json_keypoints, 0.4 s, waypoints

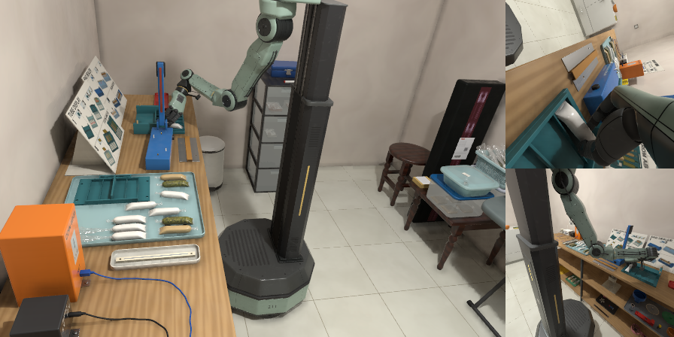R 501 -313 45, 55 0 -84, 0 100 -1, 9, tips 20 37 149, 21 77 150, 8 54 76, -14 52 67. Base. Camera 475 1508 836, -21 -84 -50, -98 18 9
{"arm": {"points": [435.6, -312.3, 145.7, 501.4, -327.0, 45.4, 501.3, -298.4, 45.3], "thumb": [20.1, 37.4, 148.8], "index": [20.6, 76.6, 150.2], "middle": [8.3, 53.7, 75.5], "ring": [-13.6, 52.1, 66.8]}, "base": [0.0, 0.0, 0.000]}

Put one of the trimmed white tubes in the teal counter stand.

{"arm": {"points": [435.7, -312.3, 145.8, 501.5, -329.1, 45.6, 501.4, -296.2, 45.4], "thumb": [19.9, 34.3, 148.9], "index": [20.0, 79.7, 150.3], "middle": [8.2, 53.8, 75.5], "ring": [-13.6, 52.2, 66.7]}}
